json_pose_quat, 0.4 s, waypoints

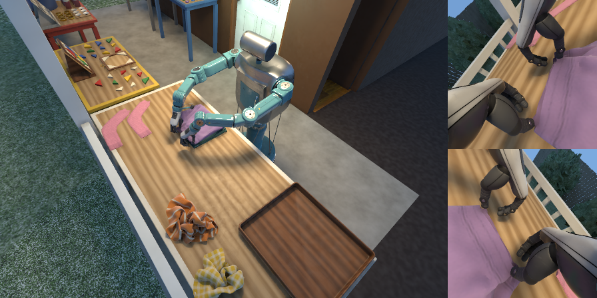R 691 -80 858, -14 -7 -99, 90 42 -15, 23, tips 15 28 124, 21 66 125, 4 66 125. L 693 63 856, -14 6 -99, -89 44 15, 25, tips 15 -27 124, 21 -67 126, 4 -67 125. Base. Camera 1139 936 1970, -41 -49 -77, -79 61 4
{"right": {"position": [0.691, -0.080, 0.858], "rotation": [0.040, -0.535, -0.841, 0.065], "gripper": 0.023, "thumb": [0.015, 0.028, 0.124], "index": [0.021, 0.066, 0.125], "middle": [0.004, 0.066, 0.125]}, "left": {"position": [0.693, 0.063, 0.856], "rotation": [0.042, 0.526, -0.847, -0.065], "gripper": 0.025, "thumb": [0.015, -0.027, 0.124], "index": [0.021, -0.067, 0.126], "middle": [0.004, -0.067, 0.125]}, "base": [0.000, 0.000, 0.000]}

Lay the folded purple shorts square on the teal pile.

{"right": {"position": [0.691, -0.087, 0.868], "rotation": [0.036, -0.524, -0.849, 0.054], "gripper": 0.025, "thumb": [0.015, 0.026, 0.124], "index": [0.021, 0.067, 0.125], "middle": [0.004, 0.067, 0.125]}, "left": {"position": [0.693, 0.067, 0.864], "rotation": [0.035, 0.516, -0.854, -0.051], "gripper": 0.026, "thumb": [0.015, -0.026, 0.125], "middle": [0.004, -0.068, 0.125]}}
